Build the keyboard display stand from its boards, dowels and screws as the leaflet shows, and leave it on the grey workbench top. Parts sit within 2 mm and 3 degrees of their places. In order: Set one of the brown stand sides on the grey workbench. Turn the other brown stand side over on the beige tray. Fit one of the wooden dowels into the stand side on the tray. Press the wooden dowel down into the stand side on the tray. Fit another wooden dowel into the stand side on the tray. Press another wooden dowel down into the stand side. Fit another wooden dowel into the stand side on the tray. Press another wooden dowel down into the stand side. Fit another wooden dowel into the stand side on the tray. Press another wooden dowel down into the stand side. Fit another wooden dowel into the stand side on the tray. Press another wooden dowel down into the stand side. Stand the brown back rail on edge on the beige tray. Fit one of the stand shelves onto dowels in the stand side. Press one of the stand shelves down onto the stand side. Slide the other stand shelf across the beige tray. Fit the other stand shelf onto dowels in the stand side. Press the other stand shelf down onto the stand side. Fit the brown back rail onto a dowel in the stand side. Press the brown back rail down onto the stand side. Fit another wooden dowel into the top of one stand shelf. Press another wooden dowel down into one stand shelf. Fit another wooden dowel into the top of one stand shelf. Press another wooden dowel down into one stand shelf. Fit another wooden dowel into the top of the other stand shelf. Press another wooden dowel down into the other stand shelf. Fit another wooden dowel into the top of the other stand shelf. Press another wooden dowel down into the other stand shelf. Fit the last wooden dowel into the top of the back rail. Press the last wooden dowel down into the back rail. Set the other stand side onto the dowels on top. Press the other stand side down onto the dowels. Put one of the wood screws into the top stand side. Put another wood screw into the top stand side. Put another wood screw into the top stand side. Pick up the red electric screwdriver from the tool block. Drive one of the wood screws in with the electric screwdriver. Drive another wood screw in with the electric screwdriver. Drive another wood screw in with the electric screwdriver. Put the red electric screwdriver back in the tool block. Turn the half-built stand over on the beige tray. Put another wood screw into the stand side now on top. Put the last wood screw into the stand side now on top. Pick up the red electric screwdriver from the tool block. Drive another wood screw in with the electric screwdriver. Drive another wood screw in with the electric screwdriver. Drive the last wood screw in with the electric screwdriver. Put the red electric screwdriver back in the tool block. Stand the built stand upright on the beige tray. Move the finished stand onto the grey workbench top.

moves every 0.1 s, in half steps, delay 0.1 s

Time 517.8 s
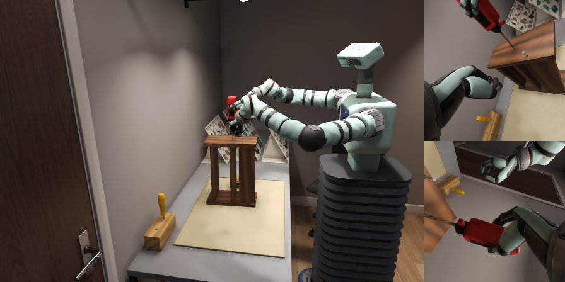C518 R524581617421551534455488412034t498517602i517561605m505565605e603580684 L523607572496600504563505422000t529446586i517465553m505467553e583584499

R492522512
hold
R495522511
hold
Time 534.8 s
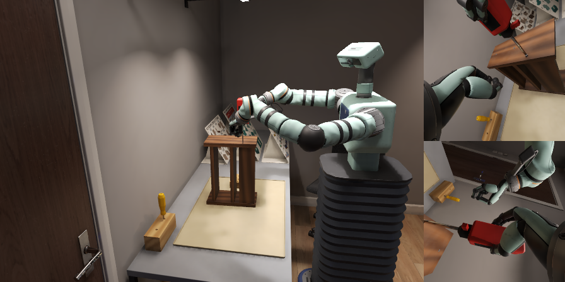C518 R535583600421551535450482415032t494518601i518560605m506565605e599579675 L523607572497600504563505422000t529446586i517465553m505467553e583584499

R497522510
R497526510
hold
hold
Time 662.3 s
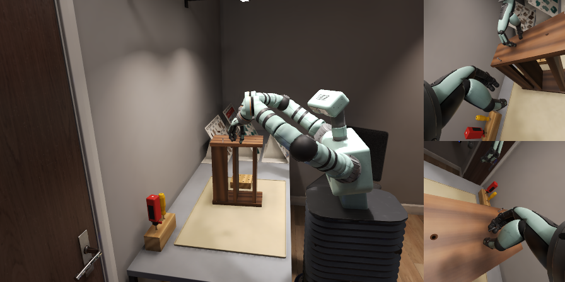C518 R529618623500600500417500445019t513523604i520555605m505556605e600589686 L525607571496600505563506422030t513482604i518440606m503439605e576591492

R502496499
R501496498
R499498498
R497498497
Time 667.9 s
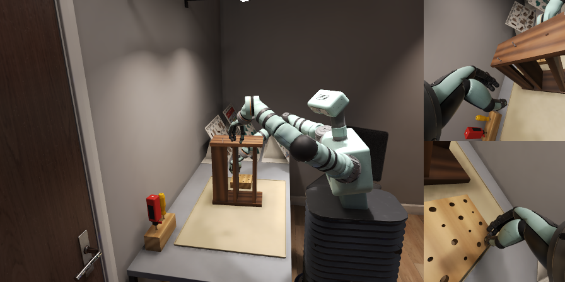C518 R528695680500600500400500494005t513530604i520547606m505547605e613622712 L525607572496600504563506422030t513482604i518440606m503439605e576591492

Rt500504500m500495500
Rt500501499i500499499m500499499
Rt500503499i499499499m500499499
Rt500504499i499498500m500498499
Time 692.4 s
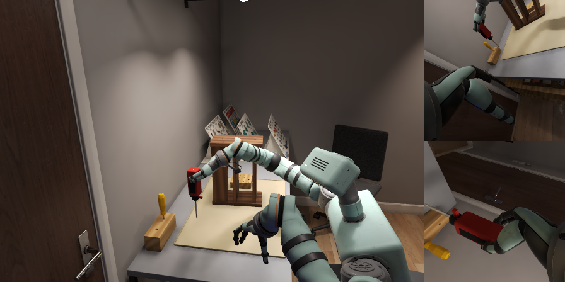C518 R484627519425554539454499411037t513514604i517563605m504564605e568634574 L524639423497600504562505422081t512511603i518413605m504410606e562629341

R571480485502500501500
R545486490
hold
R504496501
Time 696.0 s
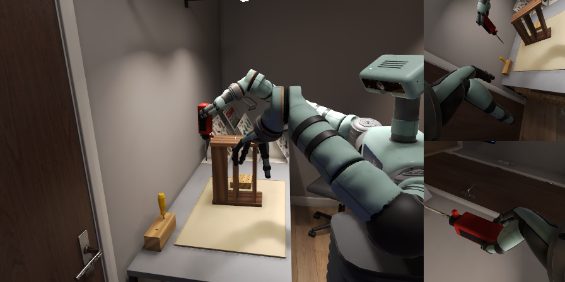C518 R493563517425553539454500411037t513514604i518563606m504564605e584570566 L524577423497600504562505422081t512511603i518413605m504410606e570568344

R502478501e497482495 L502478501e500478500
R502486501
R502494501
hold
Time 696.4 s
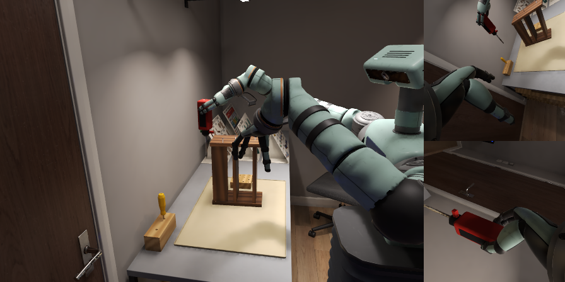C518 R493561517425553539454500411037t513514604i518563606m504564605e585566565 L524574423497600504562505422081t512511603i518413605m504410606e570563344

R504492499500500500500
hold
hold
R514492487500500500500 L483520510
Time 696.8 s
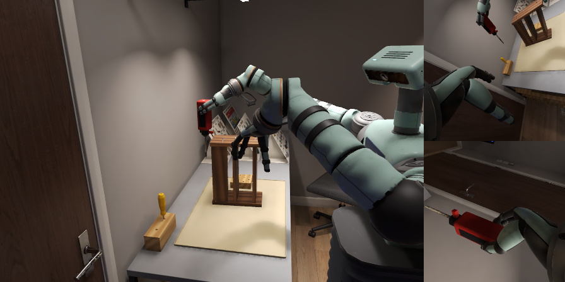C518 R493560517425553539454500411037t513514604i518563606m504564605e585566565 L524574423497600504562505422081t512511603i518413605m504410606e570563344

R520494475 L459546519
R519496470500498500500 L450556521
R517494470 L450558521502498501500
R519494470 L452556522
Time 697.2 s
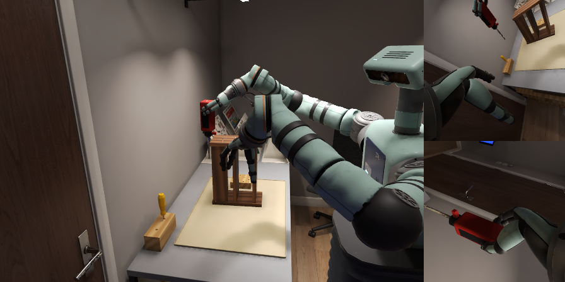C518 R496560511425553538454500411037t513514604i518563606m504564605e584564564 L513586427498600504563505422081t512511603i518413605m504410606e563570348

R523494471500498500500 L454556522
R525492472 L454556522
R523492471500498500500 L454556522
R521494471 L452556522
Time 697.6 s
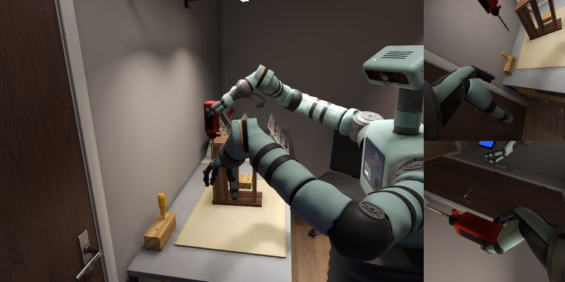C518 R500560505424553538455500411037t513514604i518563606m504564605e583563563 L504597431498600505563505422081t512511603i518413605m504410606e559576352

R518494472 L455552520
R513494483 L473532513
hold
hold
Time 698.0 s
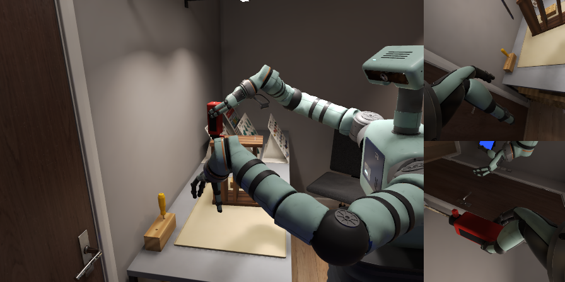C518 R502560500424553538456500410037t513514604i518563606m504564605e582562561 L495607435497600505563505422081t512511603i518413605m504410606e554583358

R506494502500498500500
hold
hold
hold
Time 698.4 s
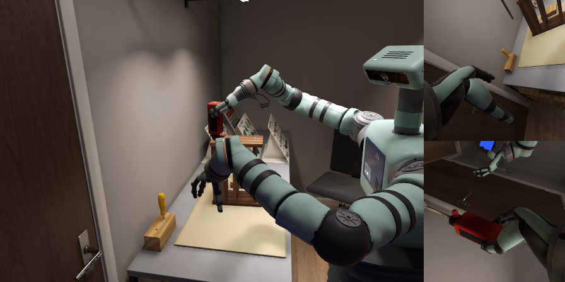C518 R503560500424554537456500410037t513514604i518563606m504564605e583562561 L496607435497600505563506423081t512511603i518413605m504410606e554583358

hold
hold
R500494500 L504494501
hold
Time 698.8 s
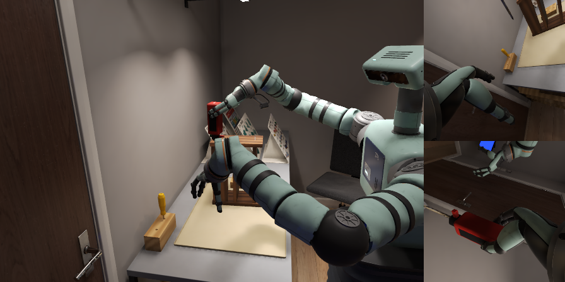C518 R502560500424554537456500410037t513514604i518563606m504564605e582562561 L495607435497600505563506423081t512511603i518413605m504410606e554583358

hold
R504496499
hold
Rt501519496
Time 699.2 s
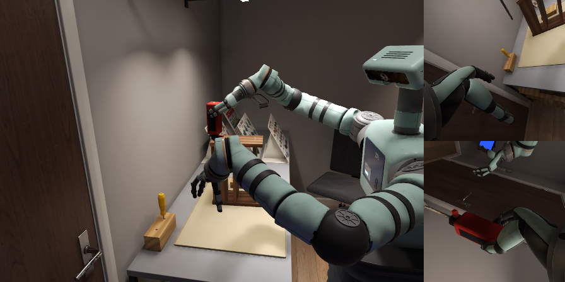C518 R502560500424554537456500410037t513514604i518563606m504564605e582562561 L495607435497600505563505423081t512511603i518413605m504410606e554583358

B500496500
B500489500
B500482500
B499474500
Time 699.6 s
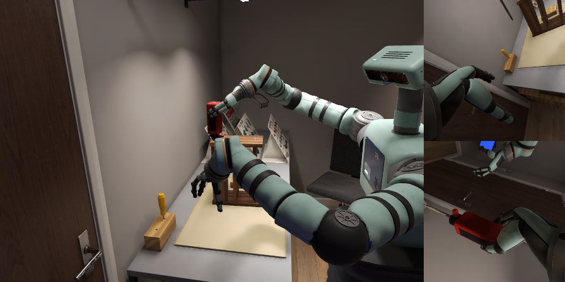C518 R502560501424553537456501410037t513514604i518563606m504564605e583562563 L496607437497600505563506423081t512511603i518413605m504410606e554583360

B499467499
B499460499
B499454500
B499448500
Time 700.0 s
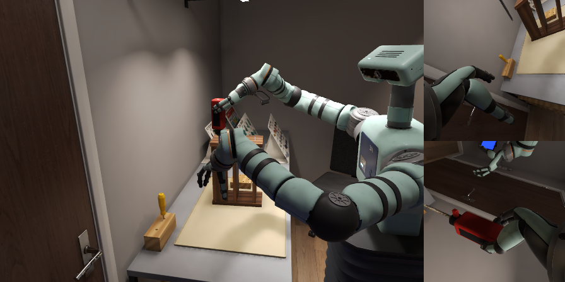C518 R506560519424554537456500410037t513514604i518563606m504564605e586562578 L500607454497600505563506422081t512511603i518413605m504410606e557582374

B499443499
B499440499
B499436499
B498434499
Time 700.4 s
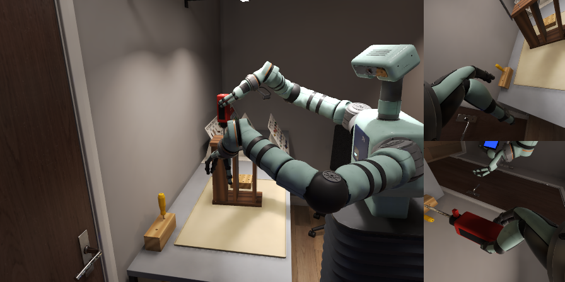C518 R512560548424554537456500410037t513514604i518563606m504564605e593562609 L506607483497600505563506422081t512511603i518413605m504410606e564583406

B498431499
B499431499
B499431499
B498431499
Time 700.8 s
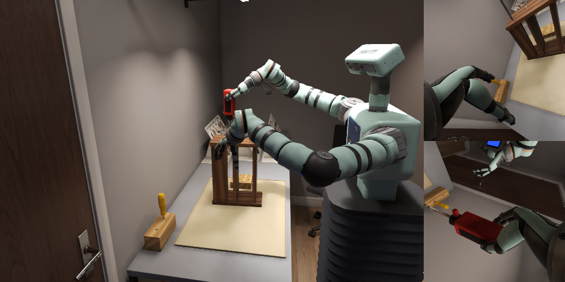C518 R519560575424553537456500410037t513514604i518563606m504564605e598562631 L512606510497600505562506422081t512511603i518413605m504410606e569583428

B499433499
B499436499
B499439500
B499443500
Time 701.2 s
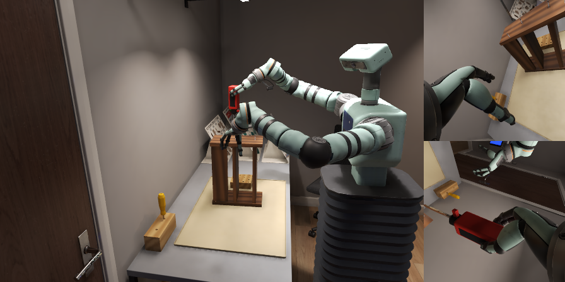C518 R525560604424554537456500410037t513514604i518563606m504564605e605562661 L518607539497600504562505422081t512511603i518413605m504410606e575583458

B499447499
B499453499
B499459500
B499466500
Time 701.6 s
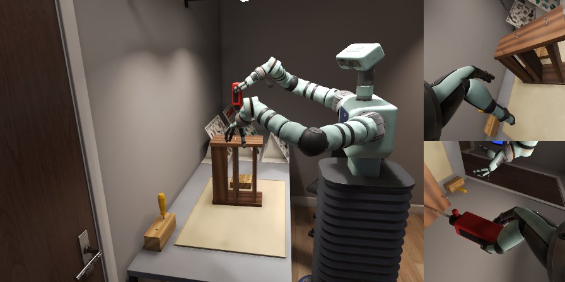C518 R531560629424554537455500410037t513514604i518563606m504564605e611562688 L524606564497600504562505422081t512511603i518413605m504410606e581583485

B499473499
B500480499
B500488500
hold
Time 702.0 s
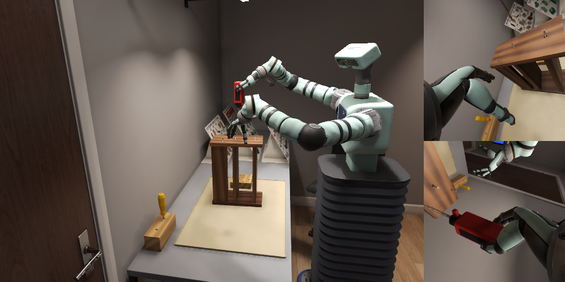C518 R533560638424554538455500411037t513514604i518563606m504564605e614562697 L526606573497600504562505422081t512511603i518413605m504410606e583583494

hold
hold
hold
hold
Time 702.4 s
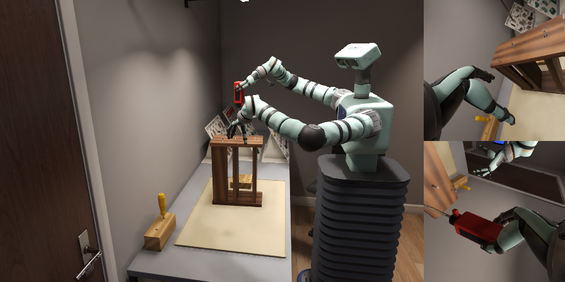C518 R533560637424553538455500411037t513514604i518563606m504564605e614562697 L525607572497600505562506422081t512511603i518413605m504410606e583583494

hold
R487494482
R469490456
R462484445
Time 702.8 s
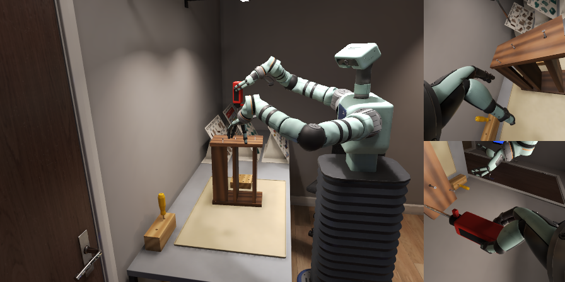C518 R530560634425554538455500411037t513514604i518563606m504564605e612562695 L526606573497600504562505422081t512511603i518413605m504410606e583583494

R461480441
R464478444
R467480449
R466486453498500501500t499519496
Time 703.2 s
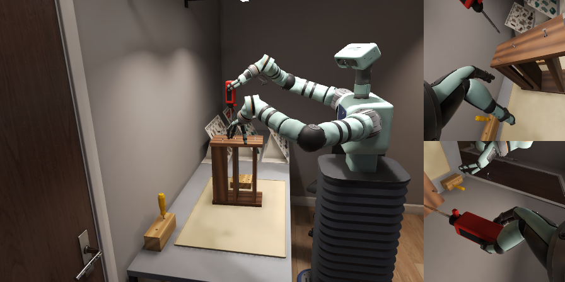C518 R521556622425554538455501411037t513514604i518563606m504564605e605559682 L525607572497600505562506422081t512511603i518413605m504410606e583583494

R466494453
R467512455
R472528459
R484534475
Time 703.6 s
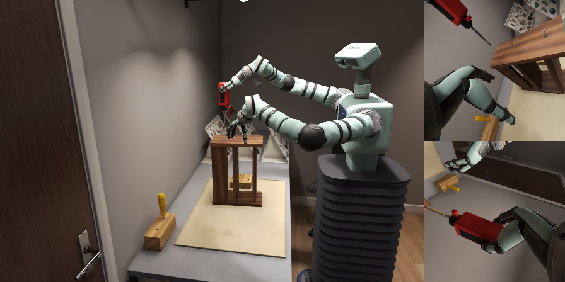C518 R512558611425554538455500411037t513514604i518563606m504564605e600559668 L525607572497600505562506422081t512511603i518413605m504410606e583583494

R497532489
R502526499
R505520504
hold
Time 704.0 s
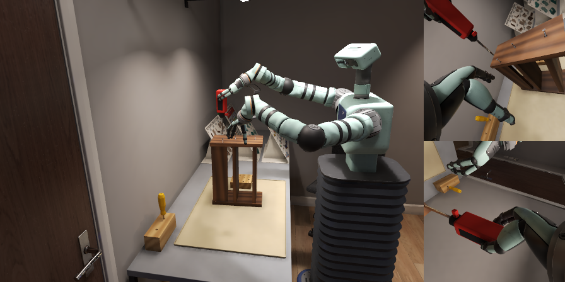C518 R510566609425554538455499411037t513514604i518563606m504564605e598563666 L525607572497600505562506422081t512511603i518413605m504410606e583583494

hold
R504496499
hold
hold
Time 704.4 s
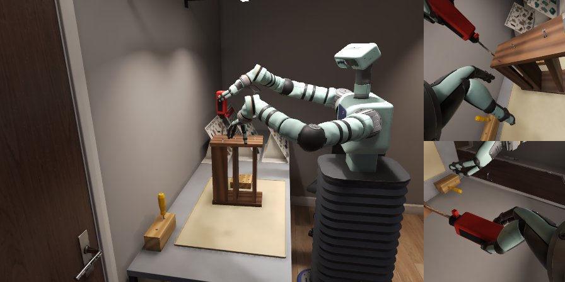C518 R510567609425554537455500411037t513514604i518563606m504564605e598564666 L525607572497600505562506422081t512511603i518413605m504410606e583583494

hold
R507496504
R507496506
hold
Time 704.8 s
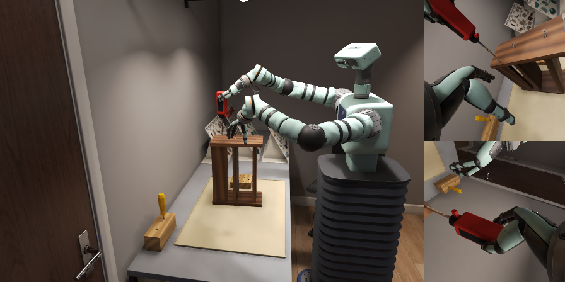C518 R510567609425554537455499411037t513514604i518563606m504564605e598564667 L525607572497600505562506422081t512511603i518413605m504410606e583583494

hold
hold
R505498497498500499500
R506502495
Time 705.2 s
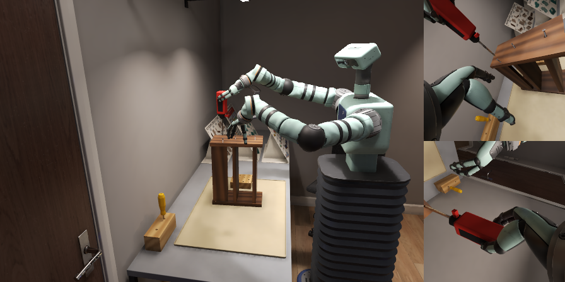C518 R510567609425554537455499411037t513514604i518563606m504564605e598564667 L525607572497600505562506422081t512511603i518413605m504410606e583583494

R503502497498500499500
R503502497499500498500
hold
hold
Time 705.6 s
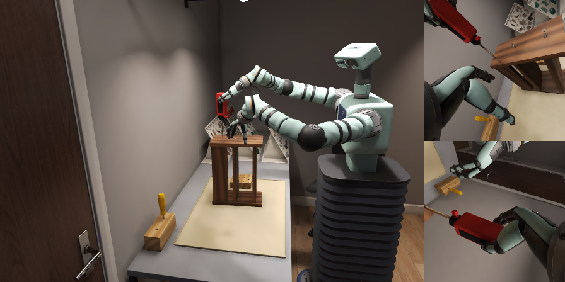C518 R510569608426556537455499411037t513514604i518563606m504564605e598565666 L525607572497600505562506422081t512511603i518413605m504410606e583583494

hold
R503494505
R498494506
hold
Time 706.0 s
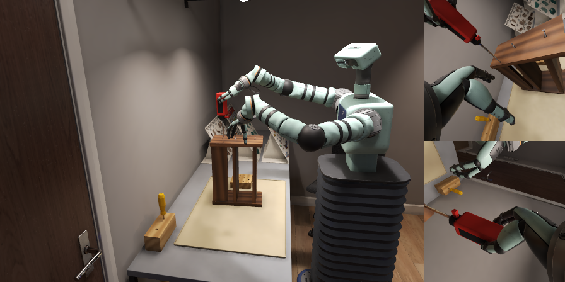C518 R510569608426556537455499411037t513514604i518563606m504564605e598565666 L525607572497600505562506422081t512511603i518413605m504410606e583583494

R503496503
hold
hold
R506498502
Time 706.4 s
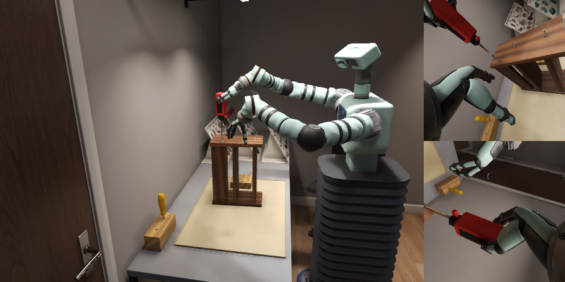C518 R509569608426556537455499411037t513514604i518563606m504564605e598565666 L525607572497600505562506422081t512511603i518413605m504410606e583583494

R506500500
R506502500
R506502502
R506502502
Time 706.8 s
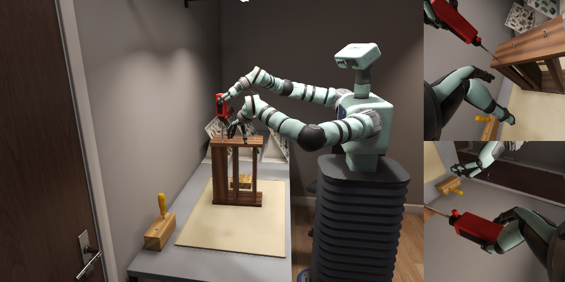C518 R510570608426556537455499411037t513514604i518563606m504564605e598565666 L525607572497600505562506422081t512511603i518413605m504410606e583583494

R504502501
R503504503t501519496i499487497
R501504502
R501506504
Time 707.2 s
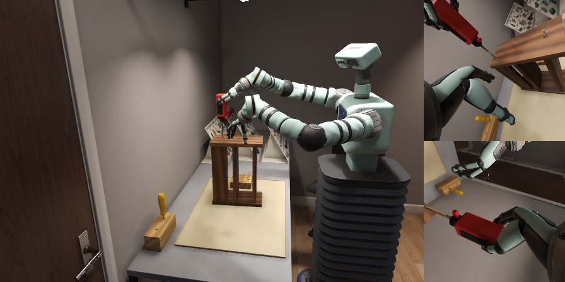C518 R510570608425556537455499411037t511514604i517563606m503564605e598566666 L526606572497600505562506422081t512511603i518413605m504410606e583583494

R501508504500500500500
hold
Rt504519496
R501502502
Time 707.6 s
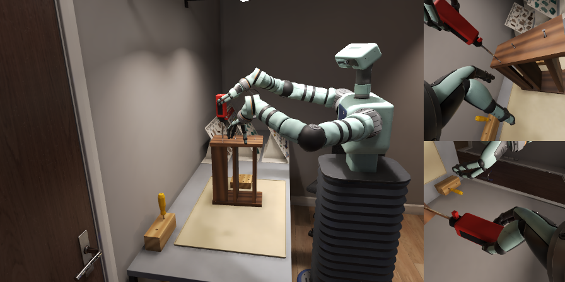C518 R510571608425555536455498411037t510514604i517563605m503564605e597567666 L526607572497600505562506422081t512511603i518413605m504410606e583583494

hold
hold
R501504504t507535488i500478493m501487495
R501510504t509550473i500466485m501481492
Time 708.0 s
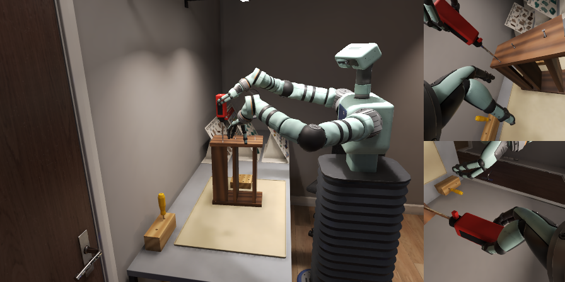C518 R510571608425555536455498411037t511514604i517563605m503564605e597567666 L526607572497600505562506422081t512511603i518413605m504410606e583583494

R501512504t510553469i500464483m501480492
R499514504t511554468i500463483m500479492
R497518503
R494520505t513553467
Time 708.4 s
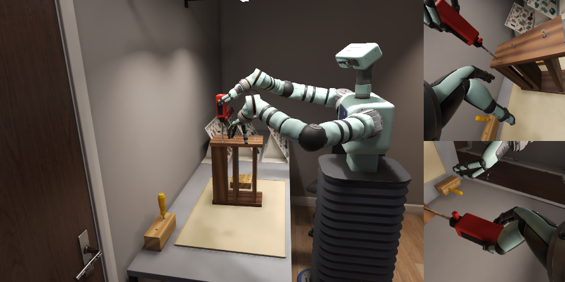C518 R510572608425555536455498410035t508515604i517562605m503563604e597567666 L526606572497600505562506422081t512511603i518413605m504410606e583583494

R494522507t512553467i500463482m502479493
R494524507
hold
hold
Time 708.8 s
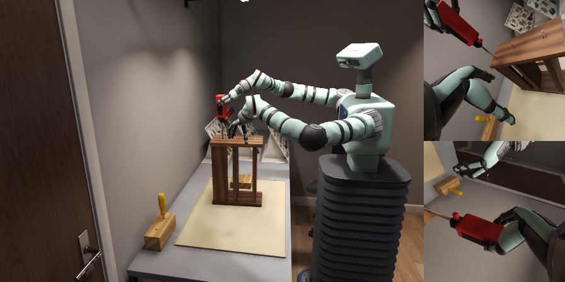C518 R510573607424555536456497410035t506516604i517562605m503564604e597568666 L526606572497600505562506422081t512511603i518413605m504410606e583583495

R493522508
R495522509
hold
R495522509
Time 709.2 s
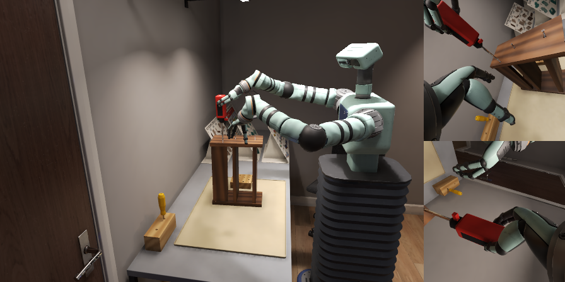C518 R509573607424555535456496410035t506516604i517562605m503564604e597569667 L526606572497600505562506422081t512511603i518413605m504410606e583583495

R495522509
hold
R496522507
hold
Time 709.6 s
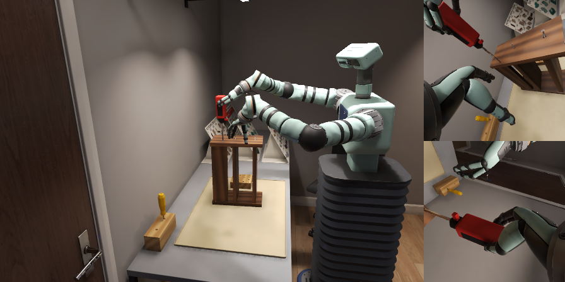C518 R509573607424555535456496410035t506516604i517562605m503564604e597569667 L526606572497600505562506422081t512511603i518413605m504410606e583583495

hold
R497522510
hold
hold
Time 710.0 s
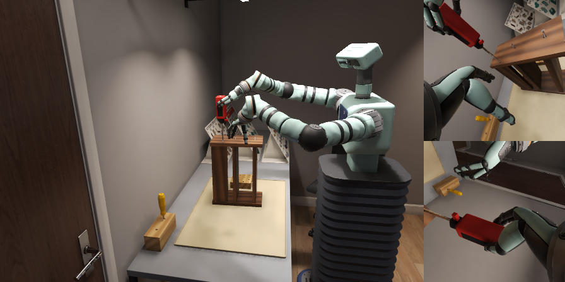C518 R510574607424555535456496410035t506516604i517562605m504564604e597569667 L526606572497600505562506422081t512511603i518413605m504410606e583583495

R495520509
R495520509
R495520509
hold
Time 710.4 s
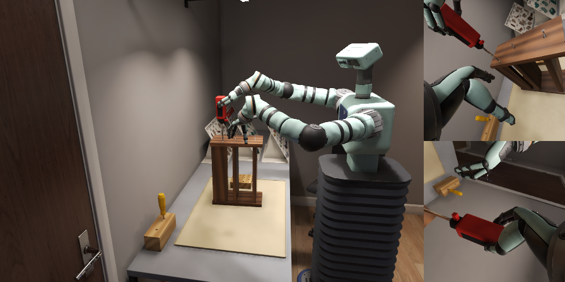C518 R509574607424555535456496410035t506516604i517562605m504564604e597569667 L526606572497600505562506422081t512511603i518413605m504410606e583583495

hold
R498520508
hold
R495518509
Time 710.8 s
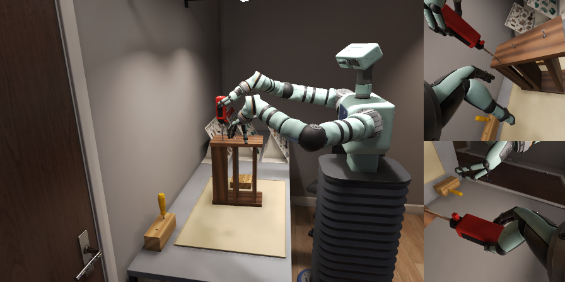C518 R510574607424555535456496410035t506516604i517562605m504564604e597569667 L526606572497600505562506422081t512511603i518413605m504410606e583583495

hold
hold
hold
hold
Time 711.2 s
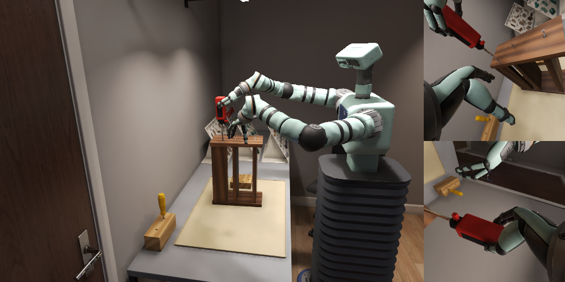C518 R509575607424555535456496410035t506516604i517562605m504564604e597570667 L526606572497600505562506422081t512511603i518413605m504410606e583583495

hold
hold
R498520508
R498524508
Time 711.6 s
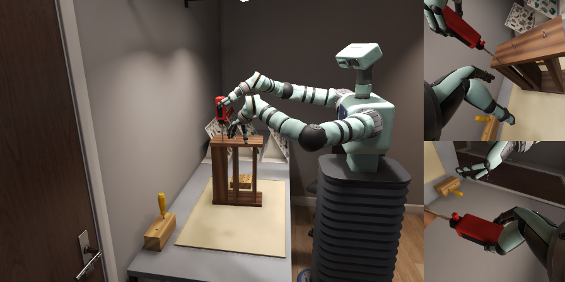C518 R509575607424555535456496410035t506516604i517562605m504564604e597570667 L526606572497600505562506422081t512511603i518413605m504410606e583583495

R497526510
hold
hold
R493524510
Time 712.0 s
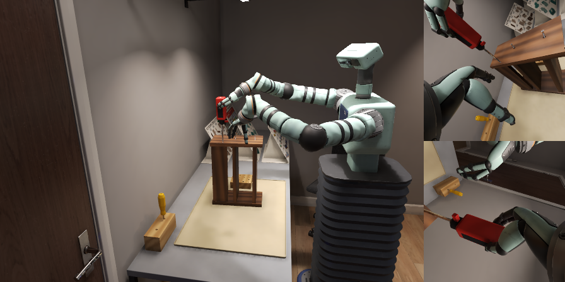C518 R510575607424555534457496410035t504516603i517562605m504565604e597570667 L526606572497600505562506422081t512511603i518413605m504410606e583583495

hold
hold
hold
hold
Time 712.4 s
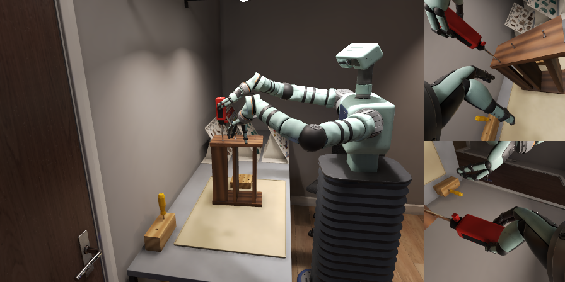C518 R509576607424555534457496410035t504516603i517562605m504565604e597570667 L526606572497600505562506422081t512511603i518413605m504410606e583583495

R495522511
hold
R497522510
R497522510
